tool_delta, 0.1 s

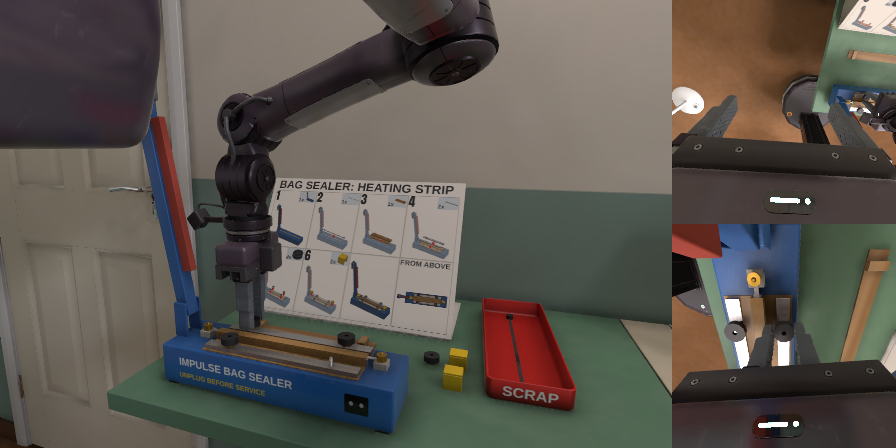R -126 254 601, 0 100 0, 28 0 96, 24. L -388 -60 804, 0 100 0, 94 0 -34, 110. Base. Camera 341, 0 18 98, 100 0 0

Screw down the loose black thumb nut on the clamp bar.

R500500500499500549497 L500500500500500500500 B500500500
